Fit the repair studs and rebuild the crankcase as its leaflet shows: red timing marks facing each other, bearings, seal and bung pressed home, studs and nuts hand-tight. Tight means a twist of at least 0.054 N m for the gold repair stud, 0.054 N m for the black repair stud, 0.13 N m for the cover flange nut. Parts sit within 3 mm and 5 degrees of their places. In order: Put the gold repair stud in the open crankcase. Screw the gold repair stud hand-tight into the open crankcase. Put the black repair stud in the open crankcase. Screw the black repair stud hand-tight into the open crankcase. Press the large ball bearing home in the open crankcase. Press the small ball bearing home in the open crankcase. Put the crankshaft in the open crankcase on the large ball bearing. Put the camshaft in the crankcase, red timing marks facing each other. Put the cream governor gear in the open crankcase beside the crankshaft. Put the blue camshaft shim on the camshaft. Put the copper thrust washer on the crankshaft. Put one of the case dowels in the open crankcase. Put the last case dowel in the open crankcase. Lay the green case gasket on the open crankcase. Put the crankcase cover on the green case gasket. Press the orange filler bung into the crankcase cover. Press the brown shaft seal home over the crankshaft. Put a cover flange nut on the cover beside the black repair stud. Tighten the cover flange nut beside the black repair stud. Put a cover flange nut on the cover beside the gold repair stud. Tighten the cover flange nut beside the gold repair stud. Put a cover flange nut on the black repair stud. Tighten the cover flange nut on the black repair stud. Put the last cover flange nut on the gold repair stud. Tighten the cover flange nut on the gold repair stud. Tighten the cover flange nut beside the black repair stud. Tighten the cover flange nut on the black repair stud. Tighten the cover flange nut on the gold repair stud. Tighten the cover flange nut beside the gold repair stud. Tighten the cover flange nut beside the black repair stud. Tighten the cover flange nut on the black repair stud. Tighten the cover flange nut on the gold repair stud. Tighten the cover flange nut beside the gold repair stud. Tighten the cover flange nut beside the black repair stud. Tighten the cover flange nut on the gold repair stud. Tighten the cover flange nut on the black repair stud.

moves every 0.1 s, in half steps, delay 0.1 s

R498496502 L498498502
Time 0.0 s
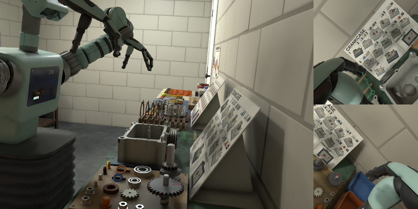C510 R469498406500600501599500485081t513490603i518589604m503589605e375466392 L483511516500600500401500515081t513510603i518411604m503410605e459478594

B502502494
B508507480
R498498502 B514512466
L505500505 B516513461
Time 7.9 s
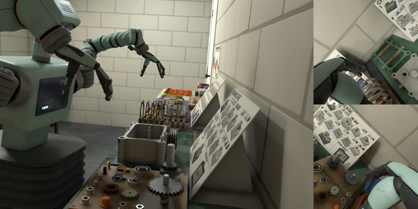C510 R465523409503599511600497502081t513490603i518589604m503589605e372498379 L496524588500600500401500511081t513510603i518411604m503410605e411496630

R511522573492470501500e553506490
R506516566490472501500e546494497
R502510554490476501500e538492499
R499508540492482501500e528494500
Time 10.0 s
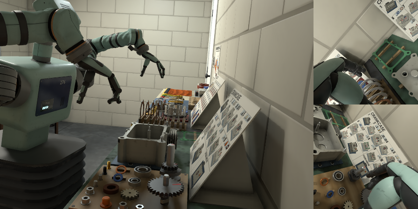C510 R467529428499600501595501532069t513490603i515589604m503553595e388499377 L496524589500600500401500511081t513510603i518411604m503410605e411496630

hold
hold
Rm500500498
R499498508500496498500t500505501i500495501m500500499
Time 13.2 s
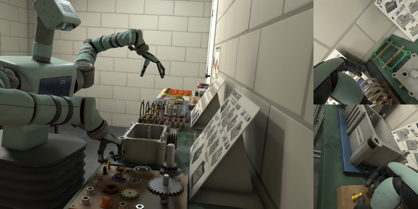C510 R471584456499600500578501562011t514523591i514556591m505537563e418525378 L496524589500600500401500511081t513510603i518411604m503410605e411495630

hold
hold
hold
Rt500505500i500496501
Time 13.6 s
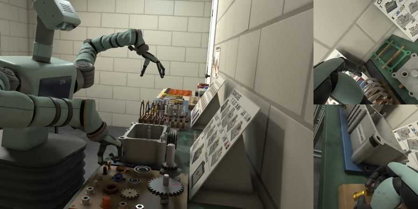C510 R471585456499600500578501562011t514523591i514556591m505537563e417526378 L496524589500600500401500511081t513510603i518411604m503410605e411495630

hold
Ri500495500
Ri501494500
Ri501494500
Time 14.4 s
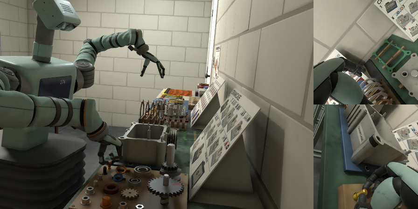C510 R471585456499600500578501562003t514526591i516547592m505536563e418526378 L496524589500600500401500511081t513510603i518411604m503410605e411495630

Rt501503499i500499499
R498492500i500498500m500500497
R498486500m500500497
R498480500t500502499
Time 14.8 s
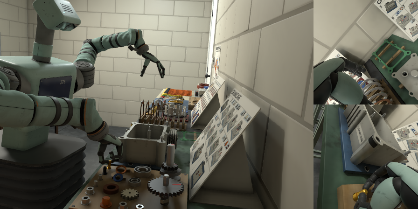C510 R471584456499600500578501562002t515527590i516546592m505537559e418525378 L496524589500600500401500511081t513510603i518411604m503410605e411495630

R498472498t500503499i501497499
R496472498
R496478500
R498486500
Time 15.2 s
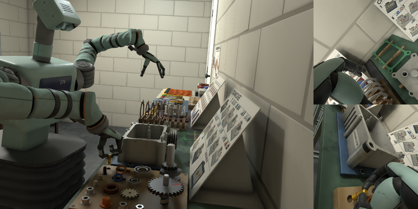C510 R471579455499600500578501562001t515527590i516546592m505537557e417522378 L496524589500600500401500511081t513510603i518411604m503410605e411495630

hold
hold
Rt500504499m500500499
Ri500497498
R498490500
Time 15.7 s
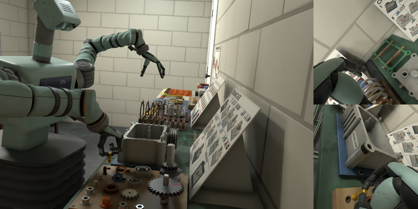C510 R471578455499600500578501562001t515527590i516546592m505537557e417521378 L496524589500600500401500511081t513510603i518411604m503410605e411495630

R498478500i500496498
R498454502500496500500m500501499
R497426508500492500500
R500418526500480500500t501504498
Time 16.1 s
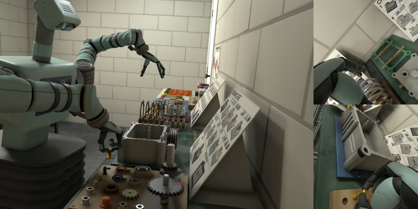C510 R471573456499600500578501563001t514528590i516546592m505537556e416518378 L496524589500600500401500511081t513510603i518411604m503410605e411495630

R505430550500462500500t501505498i501496498m500500499
R508452566500448500500i501495498m500500498
R509474574502444500500
R509488574502444500500m500500498
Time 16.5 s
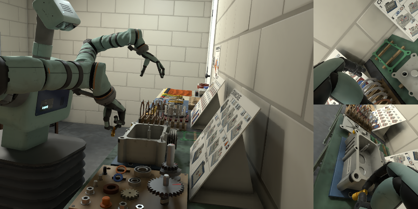C510 R472558466499600499558501581001t515528590i516546592m505537555e424512383 L496524589500600500401500511081t513510603i518411604m503410605e411495630

R509496572502444500500
R509500570502442500500
R509500570500442498500
R509498570500444498500
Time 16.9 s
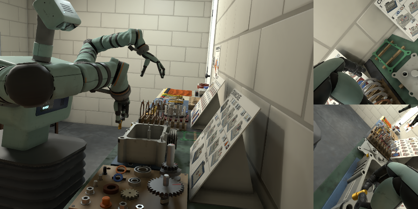C510 R475557482498600500518501598001t515528591i516545592m505537553e441517394 L496524589500600500401500511081t513510603i518411604m503410605e411495630

R509496572502444500500
R509494574502444500500
R509496574500444498500
R507498574500444498500
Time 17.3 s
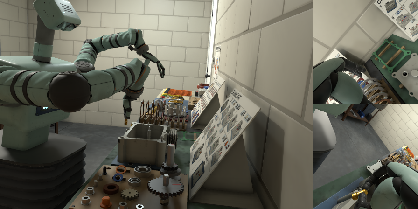C510 R478557498498600499474500596001t515528591i516545592m505537553e455522412 L496524589500600500401500511081t513510603i518411604m503410605e411495630

R505496574502444498500
R505496574502444498500
R505498572500444498500
R504502566500448498500
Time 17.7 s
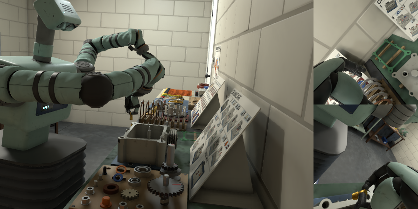C510 R480557515499600500435500576001t515528591i516545592m505537553e463523437 L496524589500600500401500511081t513510603i518411604m503410605e411495630

R506508560500452498500
R505514542500466498500
R501518518500486498500
R500512500
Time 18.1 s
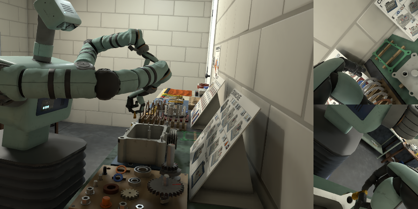C510 R482560528499600499412499548001t515528591i516545592m505537553e463522461 L496524589500600500401500511081t513510603i518411604m503410605e411495630

R500504494
R498498496
R496496498500500498500
hold
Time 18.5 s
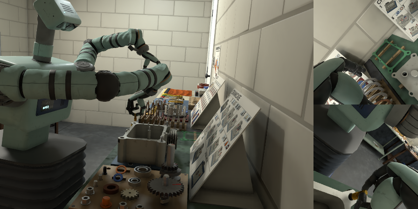C510 R483562528499600499412500547001t515528591i516545592m505537553e463523462 L496524588500600500401500511081t513510603i518411604m503410605e411495630

hold
R498500498t501508497i501493495
R498504496t501511495i502490493
R498506496
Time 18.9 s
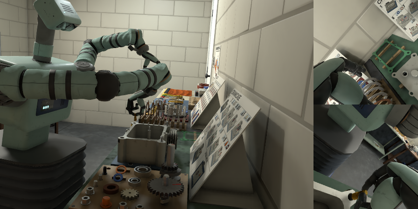C510 R483562529500600499412500547001t515528591i516545592m505537553e463524462 L496524589500600500401500511081t513510603i518411604m503410605e411495630

R498506496t501512495
R496506498t501510496i502491495
R496506498t501507497i501494496
R498506498t501506498i501494497
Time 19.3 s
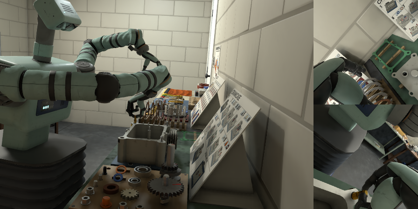C510 R483564528500600499412500547001t514528591i516545592m505537553e463525461 L496524589500600500401500511081t513510603i518411604m503410605e411495630

R498506498
R498506498
R496504498
R498496498t501507497i502493496
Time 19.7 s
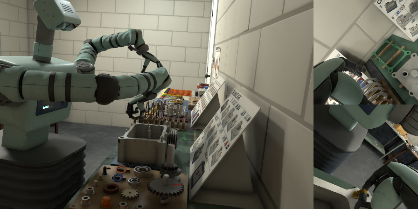C510 R483566528500600499412500547001t515528591i516545592m505537553e463526461 L496524589500600500401500511081t513510603i518411604m503410605e411495630

hold
hold
hold
hold
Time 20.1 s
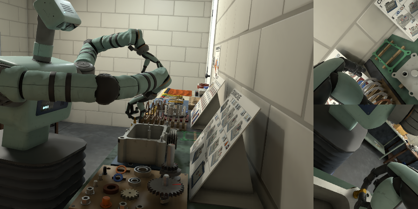C510 R483565528500600499412500547001t515528591i518545592m505537553e463526461 L496524589500600500401500511081t513510603i518411604m503410605e411495630

hold
Rt500505498i498494497
Re496522506
Rt500506497i499494496e495538510
R498498500500502500500t501507497i501493496e493538511
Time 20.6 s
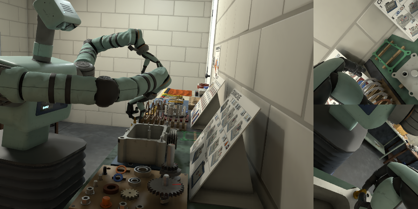C510 R483565528500600499412500547001t515528591i515546593m505537553e463528461 L496524589500600500401500511081t513510603i518411604m503410605e411495630

R498498500500536500500t501506497i501494496e500534474
R498500500500580500500t501507497i502493496
R498500498500604500500t500506497
R498500498502610500500t501508497
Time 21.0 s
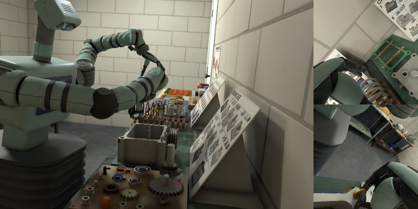C510 R483566528500600499438501578001t515528591i516545592m505537553e463536454 L496524589500600500401500511081t513510603i518411604m503410605e411495630

R498500498502612500500t502509496i500492495
R498500496502612500500t503510496i500492495e498488436
R498500496502610500500t503511495i501491495
R496500498502610500500e503458484
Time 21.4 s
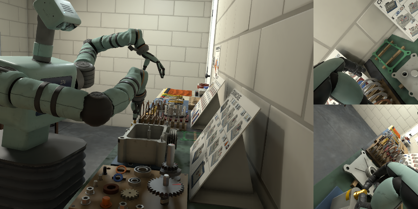C510 R483566528500600499518501598001t514528591i516545592m505537553e462537437 L496524589500600500401500511081t513510603i518411604m503410605e411496630

R496500498502612500500
R496500498500612500500
R494500498500612500500
R494500498500612500500
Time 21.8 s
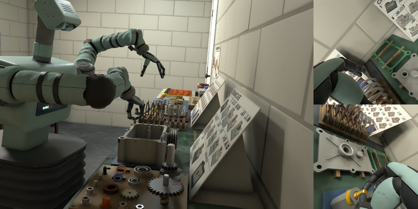C510 R484566527499600501586500551001t514528591i516545592m505537553e463524439 L496524589500600500401500511081t513510603i518411604m503410605e411496630

R494500500498612500500
R494500500498610500500
R496498500498578498500
R496498502498532498500
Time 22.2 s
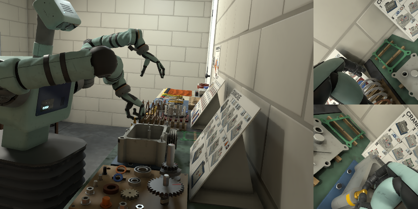C510 R483566527500600502596501473001t514528591i516545592m505537553e461505458 L496524589500600500401500511081t513510603i518411604m503410605e411496630

hold
R498500500498502500500
hold
R498496500500500500500
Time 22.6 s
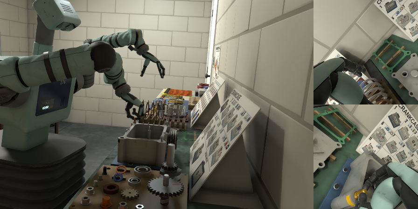C510 R483566527500600502594500465000t514529591i516546592m505537553e460502462 L496524588500600500401500511081t513510603i518411604m503410605e411496630

hold
R498498500
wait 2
R498498500498498500500t501505498i501495497
R498500500498488500500t500499500i500499500
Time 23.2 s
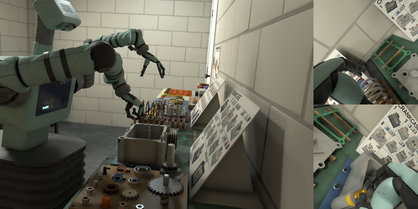C510 R483566527501600502594500465000t514529591i515546593m505537553e460502462 L496524589500600500401500511081t513510603i518411604m503410605e411496630

R498500502498452502500i500501500
R498500502496414502500t500498500i500502500
R500500500498394500500t500498500i500502500
R500498498500388500500t500497500i499503500
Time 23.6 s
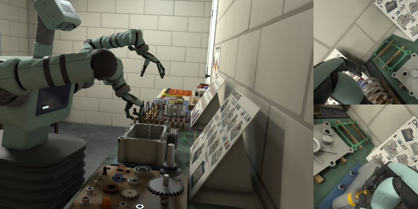C510 R483566527499600500600501500003t514527591i515547593m505537553e463509453 L496524589500600500401500511081t513510603i518411604m503410605e411496630

R498498498500388500500t500495501i499507499m500499503
R498498500500388500500t500497500m500500505
R498498502502388500500t501499499i500504499m500500505e492572468
R498498502502388500500t501502499m500500505
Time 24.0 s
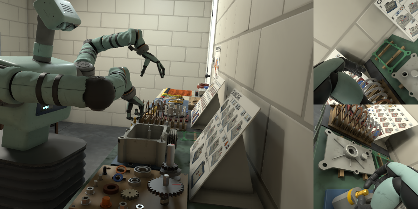C510 R483566528499600499566502575009t514523591i515553592m505537555e463527437 L496524589500600500401500511081t513510603i518411604m503410605e411496630

R498498500502388500500m500500505
R498498500500388502500e501532548
R496496500500388502500
R494496500500388502500m500500501
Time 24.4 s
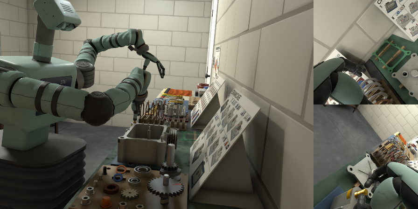C510 R483566528500600498486502599008t515525590i515554592m505537561e463537440 L496524589500600500401500511081t513510603i518411604m503410605e411495630

R492496499500388502500
R492496499500394502500
R496496498500434500500
hold
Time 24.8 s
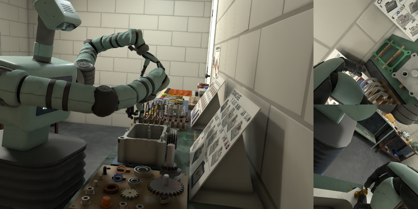C510 R482566528499600499417499556008t515525590i515554592m505537562e463533459 L496524589500600500401500511081t513510603i518411604m503410605e411496630

hold
hold
hold
R496498500
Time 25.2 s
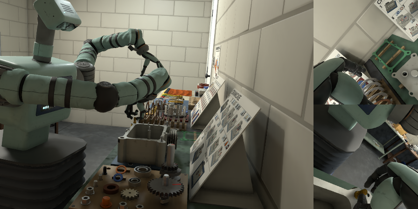C510 R482566528499600499412500548008t515525590i515554592m505537562e462532462 L496524589500600500401500511081t513510603i518411604m503410605e411495630

Rt500504500i500495500
hold
Ri500495500
Rt500498500i501495500
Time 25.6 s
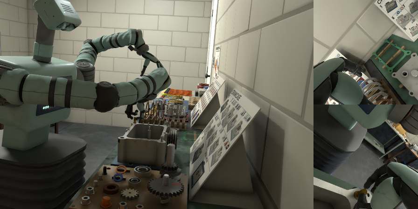C510 R482566528500600499412500548005t515527591i515551592m505537562e462532462 L496524589500600500401500511081t513510603i518411604m503410605e411496630

Ri501495500
Ri501495500
hold
Rt500504499i500497498m500500499
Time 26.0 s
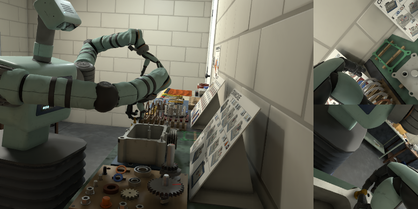C510 R482566528500600499412500548004t515525591i516546592m505537562e462532462 L496524589500600500401500511081t513510603i518411604m503410605e411496630

Rt501508497i501495496m500500497
Rt501507497
R498496498500524500500t501507497i501493496m500500497
R498496498500570498500m500500497e507518431
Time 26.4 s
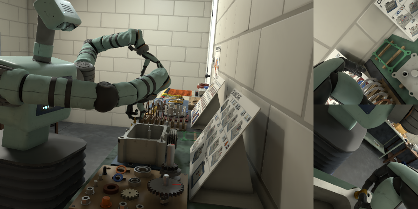C510 R482566528499600498414500551001t515527590i516545591m505537560e462532462 L496524589500600500401500511081t513510603i518411604m503410605e411496630

R500498496500600498500t500505498i501495497
R500498496502610498500t501506498i501494497m500500497
R500498496502612498500t501507497i501493496
R500498496502612500500t502508497i502492496m500500498
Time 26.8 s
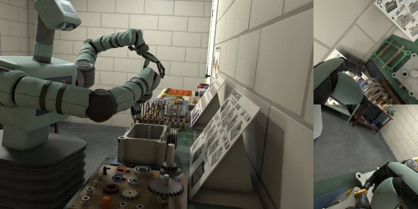C510 R483566528500600498472502596001t514527590i516545591m505537556e463536444 L496524589500600500401500511081t513510603i518411604m503410605e411495630

R500498496502612500500t502509496i502491495m500500498e499464454
R498498496502610498500m500500498
R496498496502610498500
R496498496502612498500m500501498
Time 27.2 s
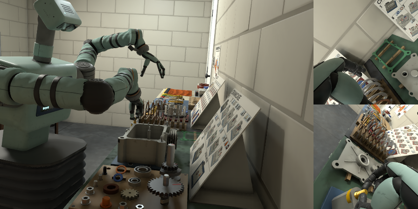C510 R483566528499600499554502584001t514528590i516545592m506537554e463527435 L496524589500600500401500511081t513510603i518411604m503410605e411496630

R496498496502612498500
R494498496500612498500
R494498498500612500500
R494498498500612498500
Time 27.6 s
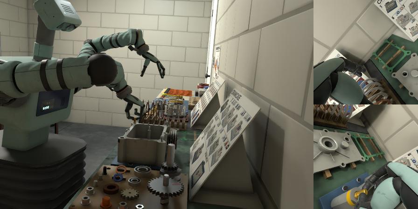C510 R483566527499600501600501504001t514528590i516545592m506538552e462506452 L496524589500600500401500511081t513510603i518411604m503410605e411496630

R494498498498586498500
R496498500498542498500
hold
hold
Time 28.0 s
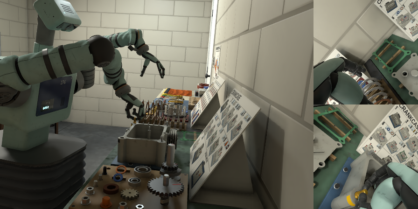C510 R483566527500600501594500465001t514528590i516545592m506538552e458498463 L496524589500600500401500511081t513510603i518411604m503410605e411496630

R496498500
R496498500498498500500t501504498i501495497
R496498500498496500500t500499500i500499500
R496498500500472500500i500501500e514528473
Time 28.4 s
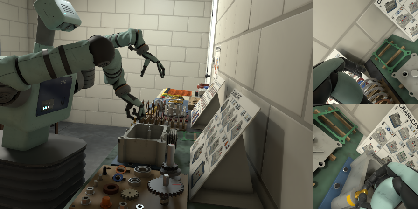C510 R483566527500600500594500466001t514528590i516545592m506538552e458498464 L496524589500600500401500511081t513510603i518411604m503410605e411496630

R498498500500430502500t500498500i500502500
R498498500500402502500t500498500i500502500
R498498498500390500500t500497500i500502499
R498498498500388500500t500497500i499508499m500499504
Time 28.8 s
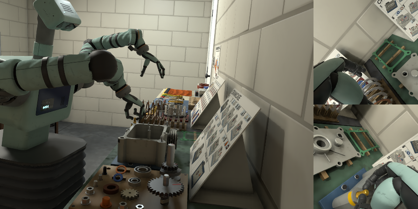C510 R483566527499600500598501521005t514526590i515548592m506538552e462508451 L496524589500600500401500511081t513510603i518411604m503410605e411495630

R500498500500388500500t500499500i499506499m500498506
R500498502502386500500t500501500m500499507
R498498502502388500500m500500505
R498498502502388502500m500500504e498562506
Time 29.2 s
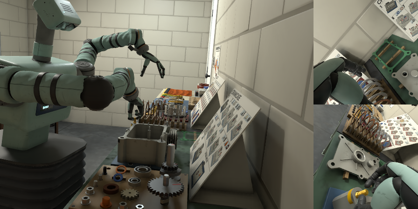C510 R483566528499600498548502588008t514525590i515554591m506536559e463525435 L496524589500600500401500511081t513510603i518411604m503410605e411495630

R498498502502388502500
R496498500502388502500m500500502
R494496500500388502500
R492496501500388502500
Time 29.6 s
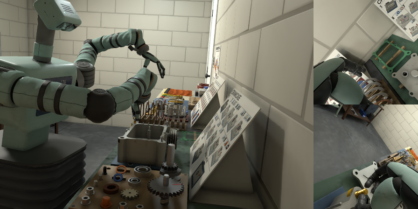C510 R483566528499600498455501589008t514525590i515554591m506536562e463535446 L496524589500600500401500511081t513510603i518411604m503410605e411496630

R492498501500388500500
R496496500500414500500
R496496498500460500500
hold
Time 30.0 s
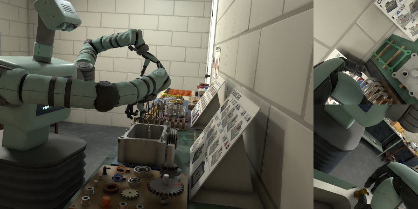C510 R482566529499600500413500549008t514525590i515554591m506536562e463532460 L496524589500600500401500511081t513510603i518411604m503410605e411496630

Rt501500500
hold
hold
Rt500502500i500497500
